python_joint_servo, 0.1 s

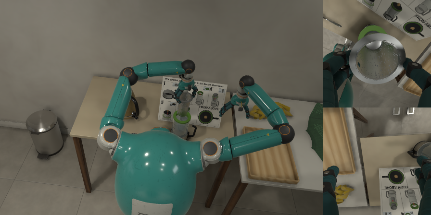R joints 121 103 -94 115 -65 98 126, 341 -381 336, 0 0 -100, 0 100 0, 126, tips 0 -75 146, 12 74 147, -12 74 147. L joints 120 24 -71 78 -72 93 18, 409 -106 350, 7 -7 -99, 45 -89 10, 72, tips 0 50 145, 12 -39 147, -12 -37 147. Torso joints 485. Base. Camera -759 -10 1469, 69 2 -72, 10 -99 7
right.servo_j([2.111, 1.796, -1.638, 2.000, -1.139, 1.703, 2.195])
right.gripper.move(0.126)
right.move_thumb(0.000, -0.075, 0.146)
right.move_index(0.012, 0.074, 0.147)
right.move_middle(-0.012, 0.074, 0.147)
left.servo_j([2.086, 0.427, -1.246, 1.357, -1.252, 1.622, 0.319])
left.gripper.move(0.072)
left.move_thumb(0.000, 0.050, 0.145)
left.move_index(0.012, -0.039, 0.147)
left.move_middle(-0.012, -0.037, 0.147)
torso.move(0.485)
base.move(0.000, 0.000, 0.000)

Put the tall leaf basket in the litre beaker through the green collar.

left.servo_j([2.083, 0.429, -1.245, 1.361, -1.254, 1.618, 0.320])
left.gripper.move(0.057)
left.move_thumb(0.000, 0.043, 0.145)
left.move_index(0.012, -0.032, 0.146)
left.move_middle(-0.012, -0.033, 0.146)
